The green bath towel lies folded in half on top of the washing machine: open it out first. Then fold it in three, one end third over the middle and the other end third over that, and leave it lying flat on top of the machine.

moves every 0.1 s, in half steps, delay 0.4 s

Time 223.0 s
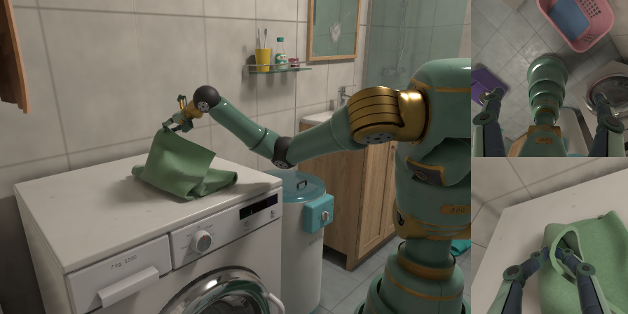C518 R452550472429554545566532568000t500497597i500505598e532564459 L605546332500600500400500507083t500550596i500451597e663526339

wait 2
R500498500501500498500
R498496499502500496500
R495494496504500497500
R495494493504500495500e485498490
R492492489505500494500e480498486
R490492489508498493500e478494485
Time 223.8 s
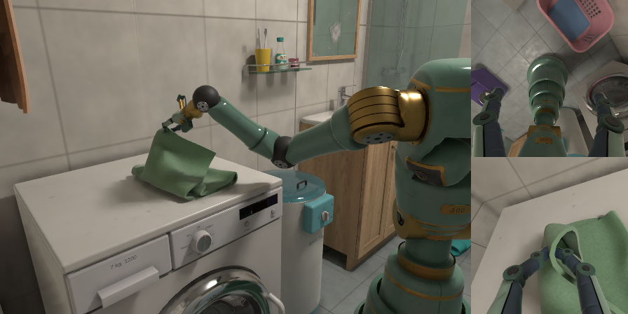C518 R451550472429555545567530568000t500497597i500505598e532563459 L605546332500600500400500507083t500550596i500451597e663526339

R490492489508498493500
R491492491508500493500
R491492491508500493500
R490492489506498492500
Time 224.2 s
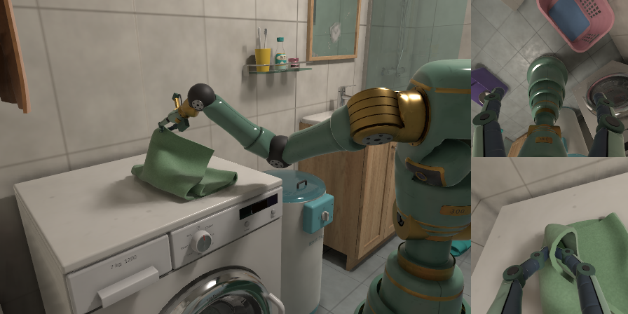C518 R449548469431556547567524570000t500497597i500505598e528563457 L605546332500600500400500507083t500550596i500451597e663526339

R490492489506498492500
R489494490507498495500
R491496491507498495500
R491496491508498493500e485494486
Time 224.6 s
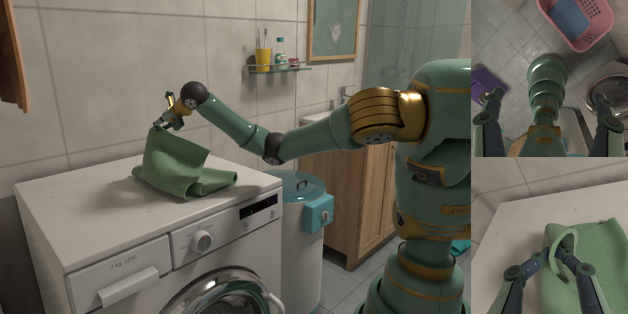C518 R447547467434557550568516571000t500498597i500505597e525560455 L605546332500600500400500507083t500550596i500451597e663526339

R491496491508498493500e484496483
R489496490507498495500e484496483
R490498493507498495500
R493498492507498495500
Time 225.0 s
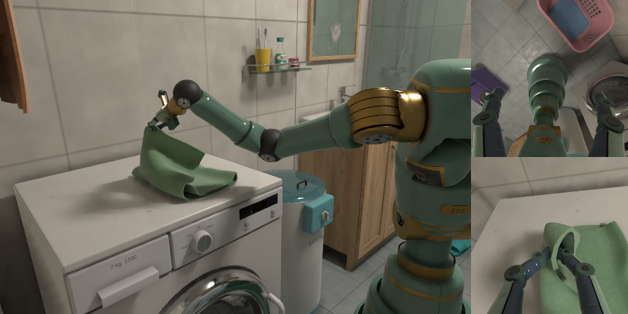C518 R444547465436557551568510573000t500498597i500504597e523558455 L605546332500600500400500507083t500550596i500451597e663526339

R495496496504498495500
R499496497
R500498500501500498500
hold
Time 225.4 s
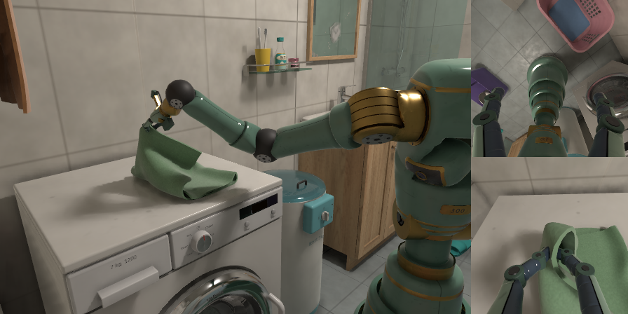C518 R442546462438557554567502575000t500498597i500504597e519556451 L605546332500600500400500507083t500550596i500451597e663526339

hold
hold
hold
hold
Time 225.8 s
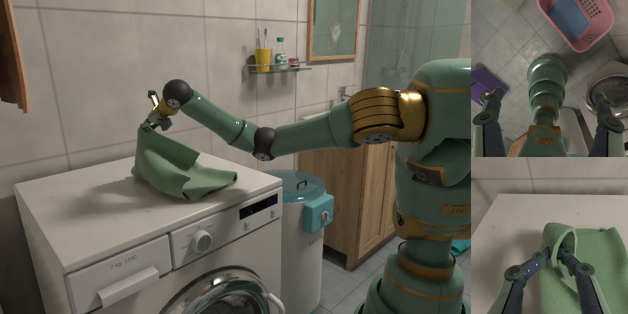C518 R441546462439558554566500575000t500498597i500504597e519555451 L605546332500600500400500507083t500550596i500451597e663526339

R504496502
hold
hold
hold
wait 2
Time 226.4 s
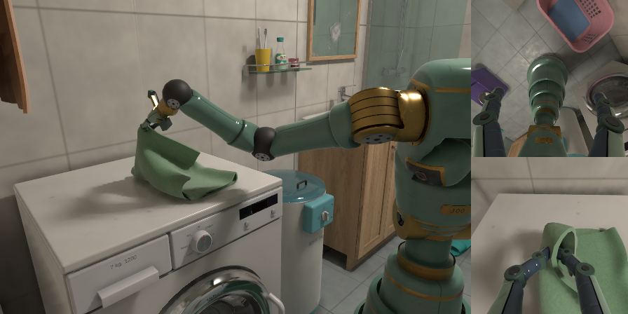C518 R441546462439558554566500575000t500498597i500504597e519555451 L605546332500600500400500507083t500550596i500451597e663526339

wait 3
R506498505499500502500
R510496507497500505500
R513496511495502506500
R516496517492502507500
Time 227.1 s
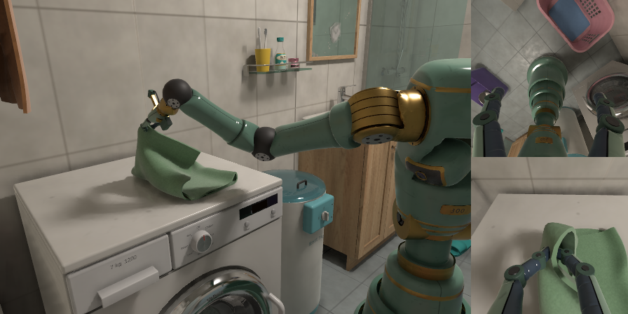C518 R441546462439558554566500575000t500498597i500504597e519555451 L605546332500600500400500507083t500550596i500451597e663526339

R520496518491502509500
R524494518491504509500
R525496521489504510500
R523498522489502510500
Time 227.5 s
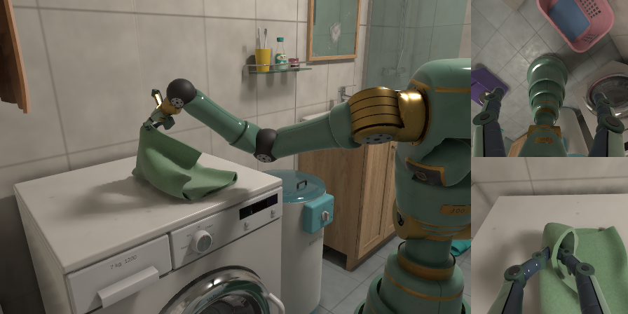C518 R443546463438557553567504574000t500498597i500504597e520557452 L605546332500600500400500507083t500550596i500451597e663526339

R524500525490502511500t500527476
R524502525490504511500
R525504526491504509500
R526506524489502508500
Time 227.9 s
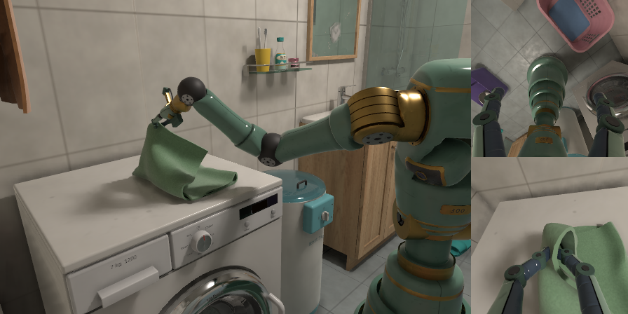C518 R447545467435557550568515572000t500499597i500504597e523560453 L605546332500600500400500507083t500550596i500451597e663526339

R528508525489502508500e525518508
R527512526489502508500e527520509
R528516529489502508500
R529516527489502508500
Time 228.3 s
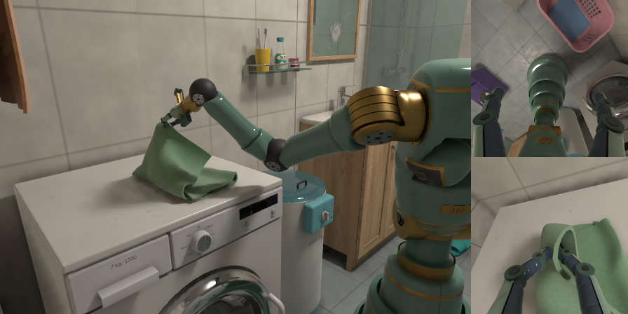C518 R453546473431555547568526569000t500499596i500504597e528565455 L605546332500600500400500507083t500550596i500451597e663526339

R528514525489502508500
R525514523490502506500
R520512518494500504500t500526477
R514506513495500502500
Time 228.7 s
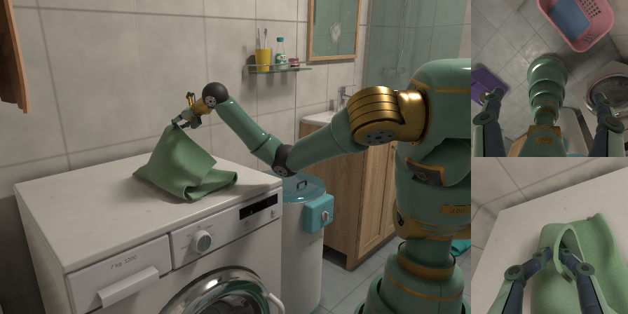C518 R458550478429554544567535566000t500499596i500504597e534570456 L605546332500600500400500507083t500550596i500451597e663526339

R507502508
hold
hold
hold
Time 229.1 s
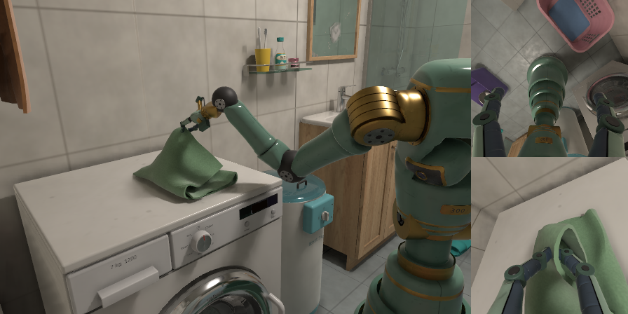C518 R462552481427554541566540563000t500499596i500504597e537573456 L605546332500600500400500507083t500550596i500451597e663526339

hold
hold
hold
hold
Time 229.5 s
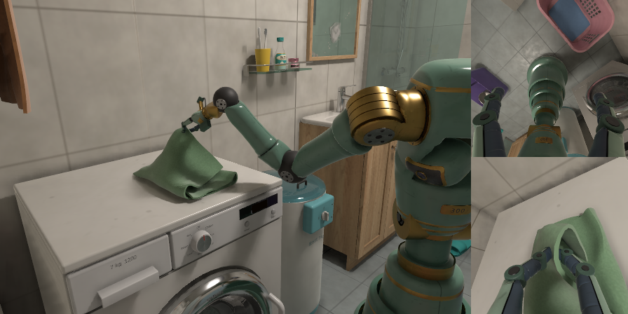C518 R462552482427555541566541563000t500499596i500504597e537573456 L605546332500600500400500507083t500550596i500451597e663526339

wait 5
R505504504499500502500
R507510508497500501500
R509516513496500500500
R511520514495500502500
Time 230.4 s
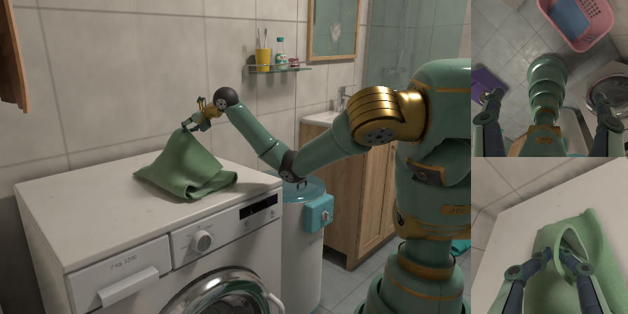C518 R462552482427555541566541563000t500499596i500504597e537573456 L605546332500600500400500507083t500550596i500451597e663526339

R512524517495498502500
R511528519495498502500
R513532519495498502500
R513534519493498501500
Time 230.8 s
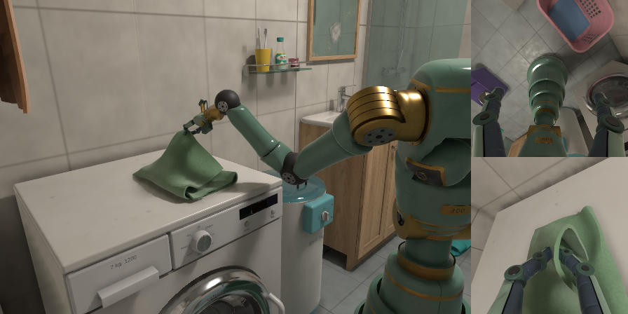C518 R464555483427555540566542562000t500500596i500504597e539574455 L605546332500600500400500507083t500550596i500451597e663526339

R511534519493498501500e520510501
R510534516493496501500
R513534515491496500500
R514532511491496500500
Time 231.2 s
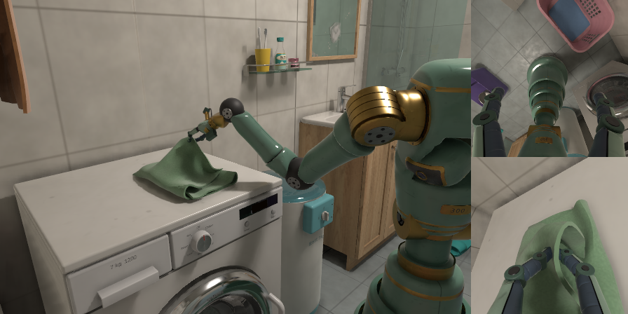C518 R466563487426556536564546561000t500500596i500504597e543578454 L605546332500600500400500507083t500550596i500451597e663526339

R515532510492494503500
R514532507492494503500
R516528503493496501500
R517522502493498501500
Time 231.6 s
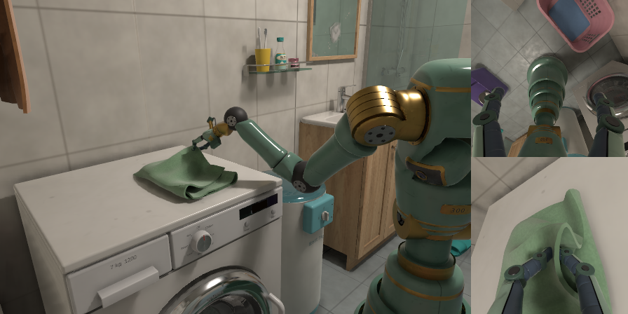C518 R468570490424558531563549561000t500500596i500504597e547581454 L605546332500600500400500507083t500550596i500451597e663526339

R515518501495498502500
R511512501496498503500
Rt500525478
hold
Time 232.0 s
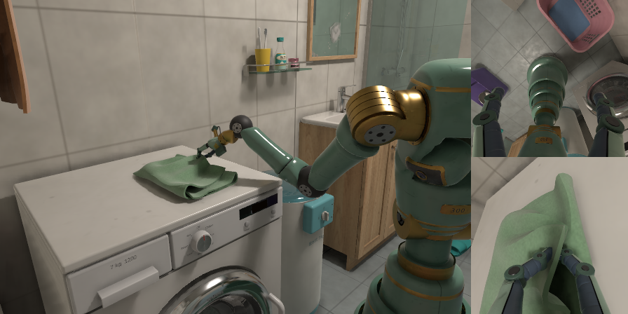C518 R471576490423558526560553560000t500500595i500504597e550583453 L605546332500600500400500507083t500550596i500451597e663526339

hold
R498498499t500523481i500465466
R494494495501500498500t500512491i500476483
R495492496t500492500i500500497
R498492499t500492501i500503499
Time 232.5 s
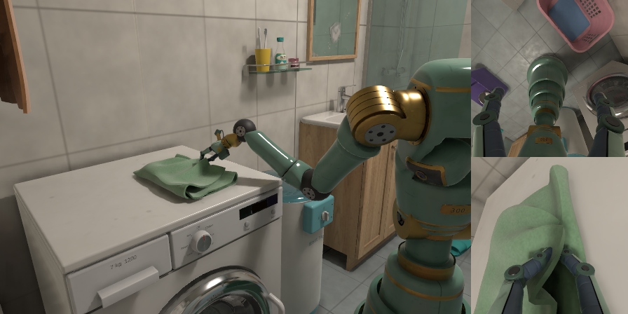C518 R472578490422558524559555560000t500500595i500504597e552585452 L605546332500600500400500507083t500550596i500451597e663526339

R503492504t500480501i500514498
R507494508t500489501i500507499
R512494512t500486500i500514500
R515494516t500496500i500505500
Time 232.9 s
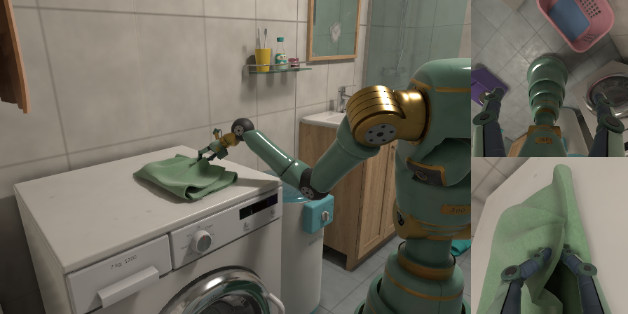C518 R471577489422558524559554560001t500496595i500508598e551584452 L605546332500600500400500507083t500550596i500451597e663526339

R515494519498498504500t500495500i500506500
R515492520t500498500
R511494514499498502500
hold
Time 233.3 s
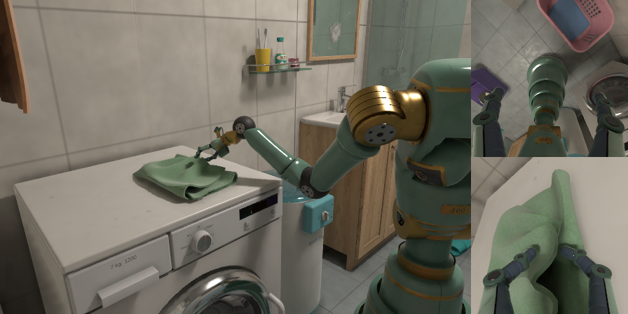C518 R473576491422558524559554560029t500479597i500519597e552583453 L605546332500600500400500507083t500550596i500451597e663526339

hold
hold
R503492517498496504500i500501500e511488519
R503486530497494505500t500499500e517474535
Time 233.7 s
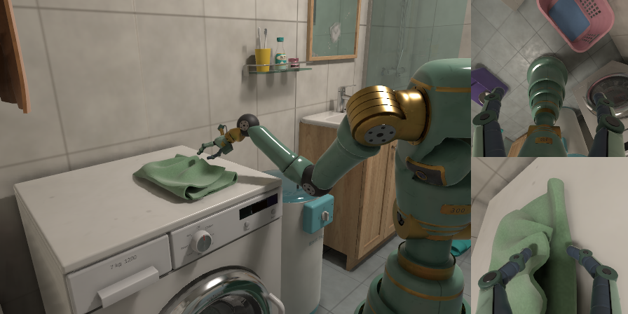C518 R475575494421557522557555560034t500477597i500522597e553583454 L605546332500600500400500507083t500550596i500451597e663526339

R496484536497492505500e512466539
R488486534498492504500i500501500e503464535
R483490530498492504500e492468525
R483492525496492503500
R487496518496492503500
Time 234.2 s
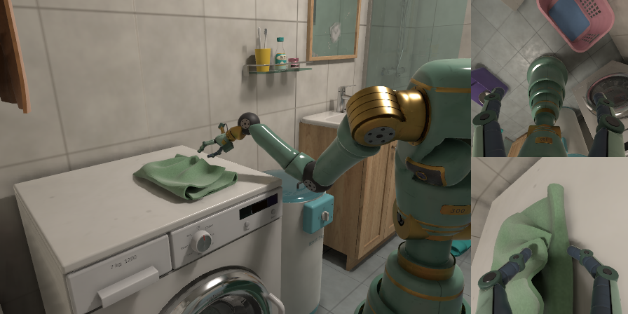C518 R475574497419556520555557561035t500477597i500522597e555580458 L605546332500600500400500507083t500550596i500451597e663526339

R490498511499494502500
hold
hold
hold
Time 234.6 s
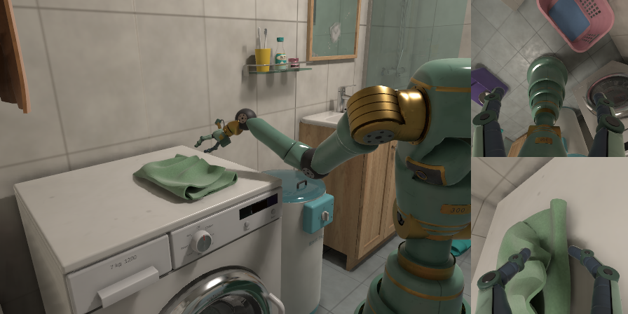C518 R471572503417554514550559563036t500476597i500523597e554573464 L605546332500600500400500507083t500550596i500451597e663526339

R499500502501496498500t500501500
R496500503504492497500i500499500
R494500504506488496500t500506499i500492499
R494502504508484497500t500502500i500497500
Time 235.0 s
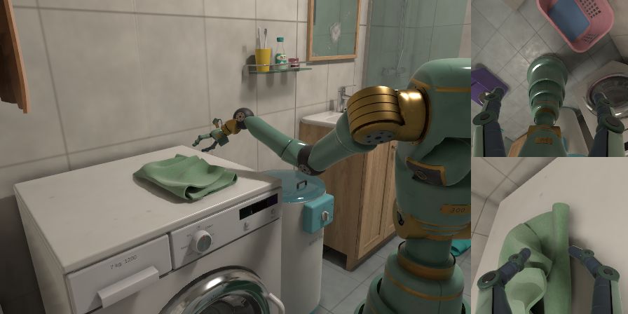C518 R470571504416554512547560564036t500476597i500523597e552572464 L605546332500600500400500507083t500550596i500451597e663526339

R495502502509482495500t500506499i500492499
R493502501509480495500t500501500i500499500
R492504503509480495500t500500501i500501500
R494506504512480494500t500499501i500502501
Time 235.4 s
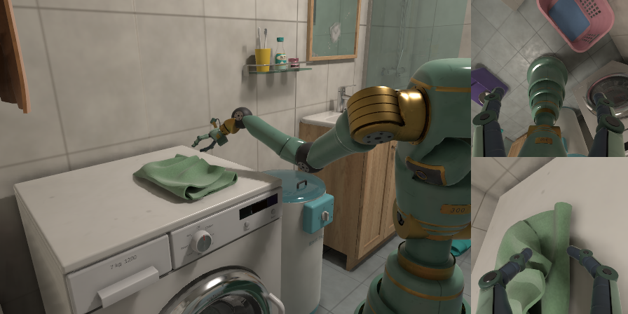C518 R468572504417555507543556571028t500480596i500519596e551569466 L605546332500600500400500507083t500550596i500451597e663526339

R495504502513480495500
R494504499511480496500t500502499i500499500
R494504499511480496500t500501500
R496504500513478495500t500502500
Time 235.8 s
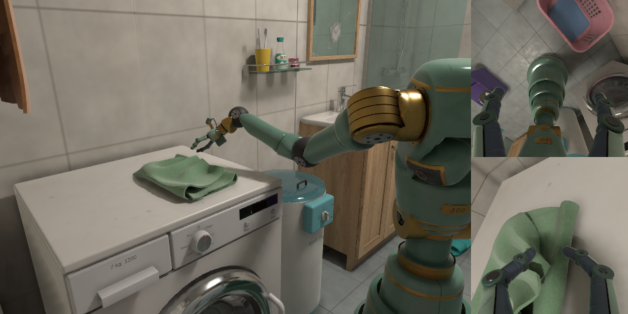C518 R467573504419558499534549580027t500481597i500518596e549566467 L605546332500600500400500507083t500550596i500451597e663526339

R496504500515478496500t500505499i500492498
R496504500514480498500t500501500i500500501
R496506500512482499500t500505499i500494499
R494508499512482499500t500501500i500500501
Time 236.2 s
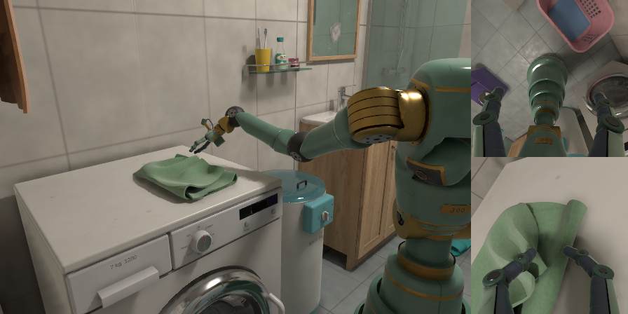C518 R465574504422561492522540589025t500482597i500518596e546562468 L605546332500600500400500507083t500550596i500451597e663526339

R495510496510482498500t500499500i500501500
R498510495509484500500i500502501
R499510493506488501500
R502508492
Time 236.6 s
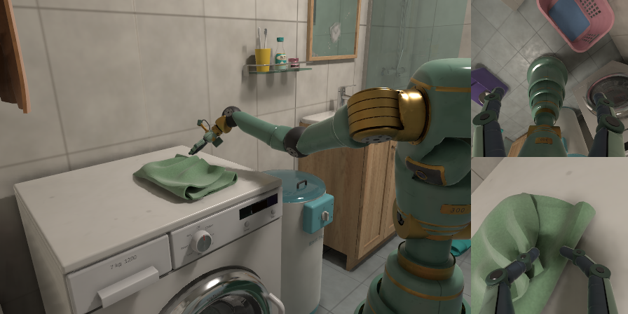C518 R463576503424564487509531595016t500486596i500513596e543559468 L605546332500600500400500507083t500550596i500451597e663526339

R503506493
R503504495
R502502496
hold
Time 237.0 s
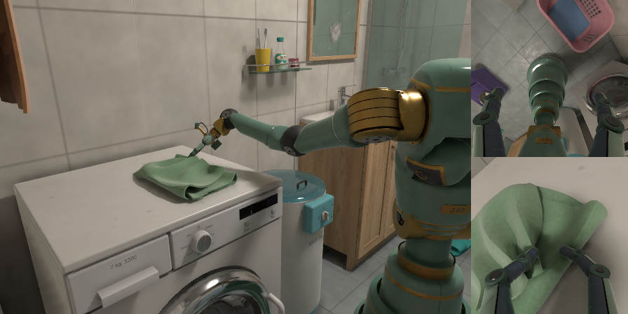C518 R463578501425564483501526597020t500484596i500515597e542559468 L605546332500600500400500507083t500550596i500451597e663526339

hold
hold
R503500499t500503499i500493498
R503502495500498500500t500511496i500482492
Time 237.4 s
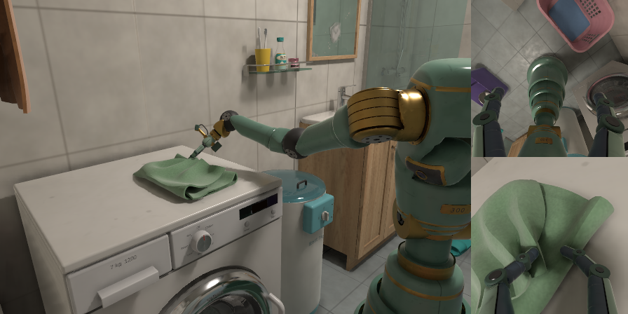C518 R463579500425564483501526597021t500484596i500516597e543560467 L605546332500600500400500507083t500550596i500451597e663526339

R503504495496498500500t500521490i500470482
R503504495493500501500t500525484i500467473
R503504495491500500500t500519487i500476480
R502502496491500500500t500518488i500478482
R502500496491500500500t500518488i500477481
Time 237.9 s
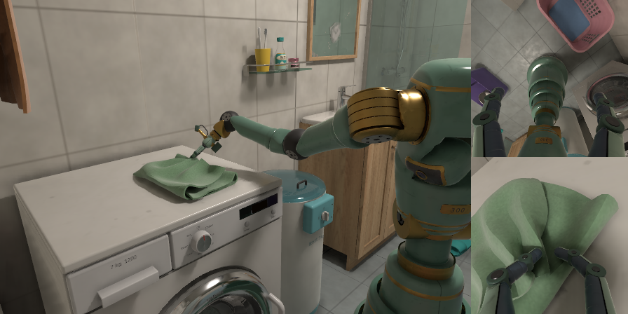C518 R463580499426564482500527596000t500494593i500501591e543561467 L605546332500600500400500507083t500550596i500451597e663526339

R502498496i500477480
R501498498t500519487i500476479
Rt500520486
Ri500476478
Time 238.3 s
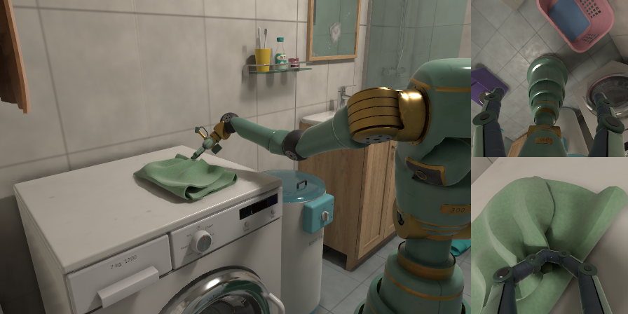C518 R463580498426563478500533594000t500496593i500499591e543562467 L605546332500600500400500507083t500550596i500451597e663526339

hold
Rt500520485i500475477
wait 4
R502494505498500499500t500519487i500477480
R503490512498502499500t500508496i500490494
R503490512t500495502i500507503
R502492510t500490503i500515505
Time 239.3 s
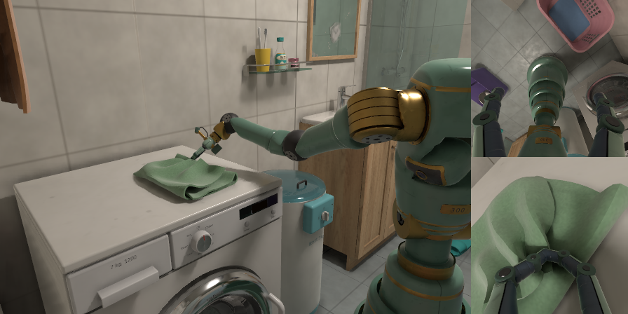C518 R463580497426563478500534594000t500496593i500499592e543562467 L605546332500600500400500507083t500550596i500451597e663526339

R499496506497500501500t500488502i500517504
R498500504496500500500t500493501i500512503
R499502502491500500500t500495500i500508501
R500504500488500501500
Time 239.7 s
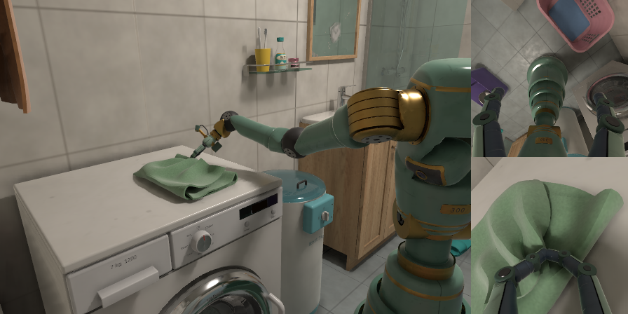C518 R463579499426563478501535594000t500493595i500501593e542560467 L605546332500600500400500507083t500550596i500451597e663526339

hold
hold
hold
Ri500502500
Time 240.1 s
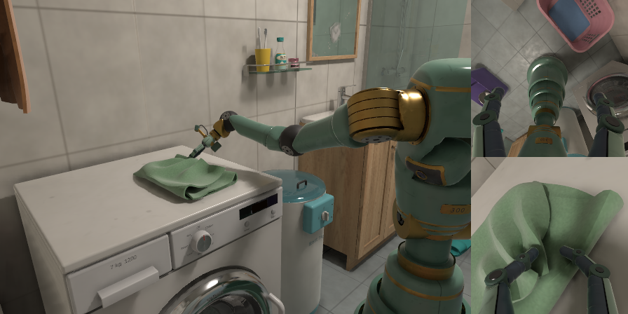C518 R462579499425562475501539592021t500483596i500515597e540558467 L605546332500600500400500507083t500550596i500451597e663526339

hold
R502502501493502501500t500501500
R504504500482508500500
R505504498473512500500t500503499i500496499
R504502497472514502500t500507498i500489497
R502502496471514504500t500502499i500497499
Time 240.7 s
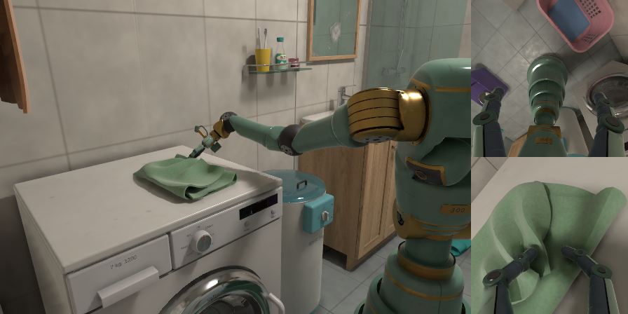C518 R462579499425561473502542591023t500482596i500516597e540558467 L605546332500600500400500507083t500550596i500451597e663526339

R504502497471514504500t500507498i500490497
R504500497473512505500t500509497i500488495
R504500497476510504500t500499501i500500501e511508501
R502498496479510503500t500504499i500494498e512506503
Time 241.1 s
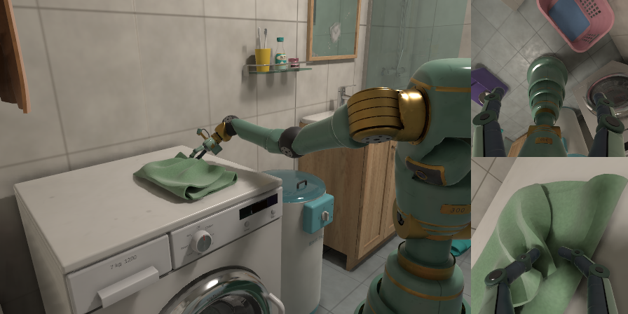C518 R463580498422554469509559580012t500487595i500510595e540560466 L605546332500600500400500507083t500550596i500451597e663526339

R501498498485508504500t500510496i500485493
R501496498492504503500t500519489i500475482
R502496496500500500500t500522486i500473477
R500494496504500500500t500523484i500472475
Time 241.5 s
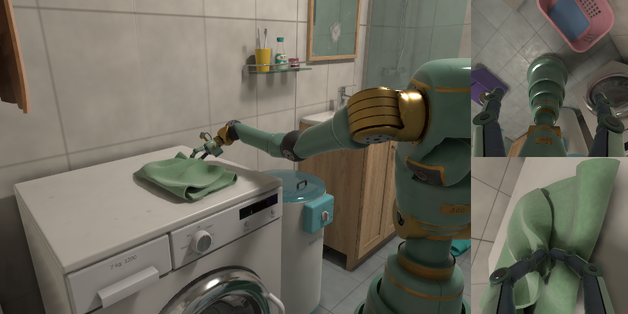C518 R463580497418546467514573567005t500490595i500506594e542562466 L605546332500600500400500507083t500550596i500451597e663526339

R499494497507500499500
R500496500507500499500
Ri500471474
R504498502
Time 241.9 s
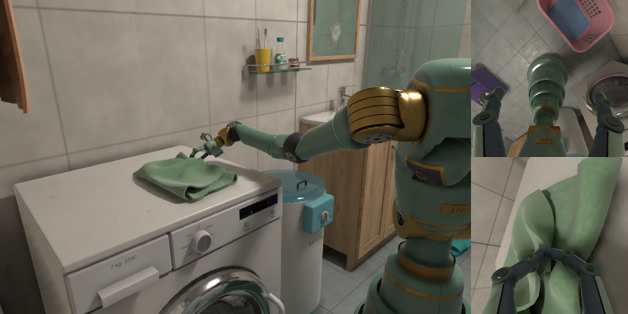C518 R463580496417545467514574565000t500493594i500504594e543564466 L605546332500600500400500507083t500550596i500451597e663526339

hold
Rt500523484
hold
hold
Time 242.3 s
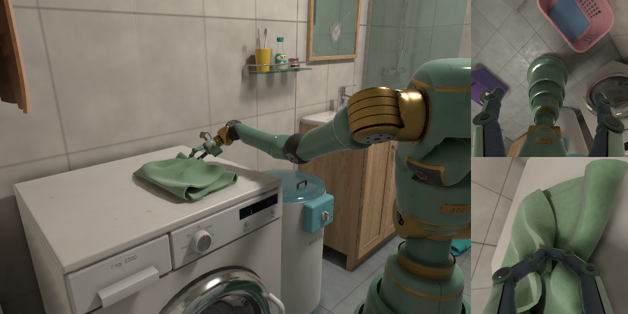C518 R463579496417546469515572568000t500493594i500503594e544564466 L605546332500600500400500507083t500550596i500451597e663526339

hold
hold
Ri500474477
hold
hold
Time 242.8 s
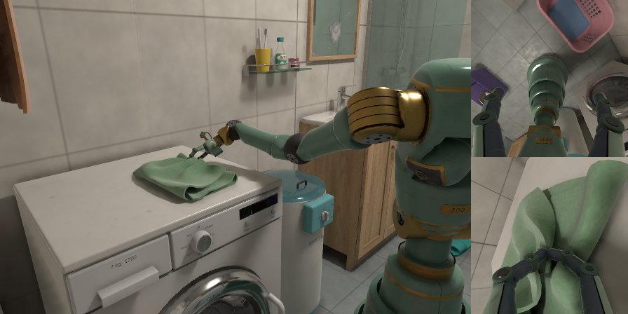C518 R463579496417546469515572568000t500493594i500503594e544564466 L605546332500600500400500507083t500550596i500451597e663526339

Rt500521485
Rt500517489i500479483
R503496504501500498500t500514492i500483488
R502492505503500499500t500513493i500485490
R504488506504500500500t500506497i500495497
R504488506505500498500t500493501i500511503
R503488508505500498500t500490502i500516504
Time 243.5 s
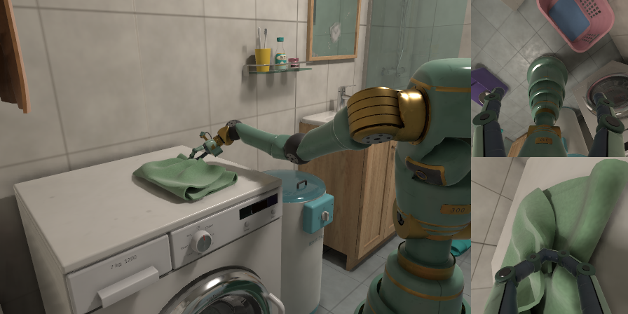C518 R463579496417546469515572568000t500495594i500499592e544564466 L605546332500600500400500507083t500550596i500451597e663526339

R502486510507500499500t500487502i500518504
R502486510507502499500
R504486511507502499500t500491500i500511500
R504486511507502499500i500507500
